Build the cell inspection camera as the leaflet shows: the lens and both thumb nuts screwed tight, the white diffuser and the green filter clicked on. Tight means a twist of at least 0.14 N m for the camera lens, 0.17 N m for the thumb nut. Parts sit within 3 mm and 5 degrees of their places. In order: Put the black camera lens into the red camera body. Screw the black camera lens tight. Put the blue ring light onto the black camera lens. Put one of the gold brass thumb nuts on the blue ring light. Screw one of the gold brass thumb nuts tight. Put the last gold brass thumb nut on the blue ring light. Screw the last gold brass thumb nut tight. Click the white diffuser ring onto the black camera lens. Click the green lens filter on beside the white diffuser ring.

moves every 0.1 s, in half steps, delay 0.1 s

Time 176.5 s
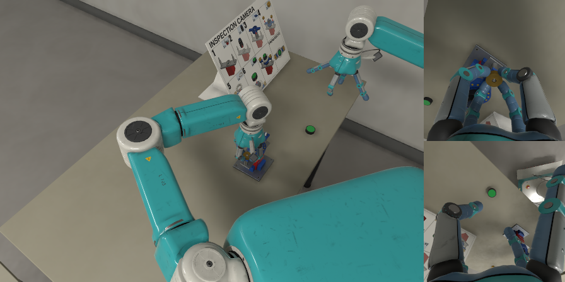C551 R595664437500600500436500423051t500468623i593500611m500532623r405500610e656627401 L526691392500600500431500427020t500517624i517500624m500484624r484500623e461637360

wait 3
Lt500487494i483500492m501517491r516500491
Lt500481490i475500485m501525484r524500485
Lt500480489i474500484m501526483r525500484
L500496497500502500500m501526483
L500496497500504500500
L501496499500506500500
L500496500500506500500
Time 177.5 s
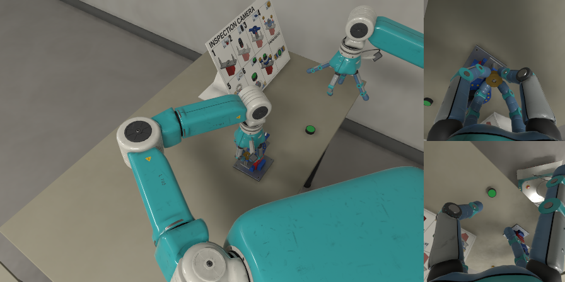C551 R595665437500600500436500423051t500468623i593500611m500532623r405500610e656627401 L526691392500600499429500429018t500516623i516500623m500484623r485500623e461637360

L500496500500506500500
L500494500501506501500
L500494500501506501500
L501496499501506499500
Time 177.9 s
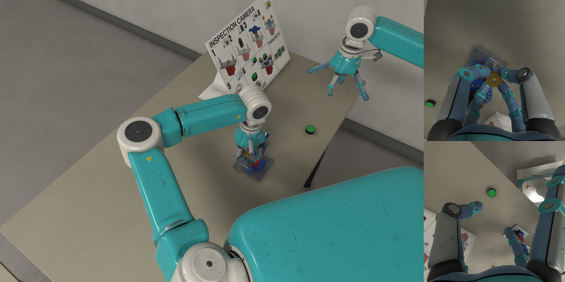C551 R595664437500600500436500423051t500468623i593500611m500532623r405500610e656627401 L526691392500600500427500432018t500516623i517500623m500484623r485500623e462636360

L500496497501506499500
L499496499500506500500
L501496499500506500500
L501496499500506500500
